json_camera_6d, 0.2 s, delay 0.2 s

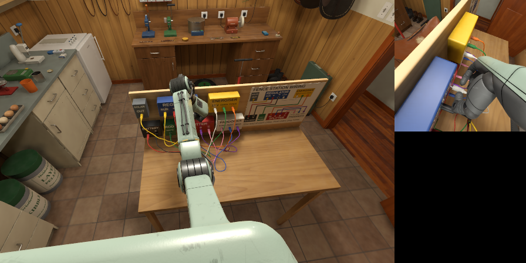R -21 -84 920, -32 39 86, 95 14 28, 10, tips 22 35 128, 23 76 130, 8 52 86, -13 48 77. Base. Head 83 48. Camera 890, 0 -67 -74
{"arm": {"position": [-0.021, -0.084, 0.920], "rotation": [0.014, -0.910, 0.415, 0.948, 0.144, 0.285], "gripper": 0.010, "thumb": [0.022, 0.035, 0.128], "index": [0.023, 0.076, 0.130], "middle": [0.008, 0.052, 0.086], "ring": [-0.013, 0.048, 0.077]}, "base": [0.000, 0.000, 0.000], "head": [1.452, 0.839]}

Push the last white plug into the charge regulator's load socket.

{"arm": {"position": [-0.021, -0.079, 0.919], "rotation": [0.015, -0.925, 0.381, 0.946, 0.136, 0.293], "gripper": 0.008, "thumb": [0.023, 0.037, 0.128], "index": [0.023, 0.075, 0.130], "middle": [0.007, 0.053, 0.089], "ring": [-0.013, 0.048, 0.080]}, "base": [0.000, 0.000, 0.000], "head": [1.451, 0.839]}
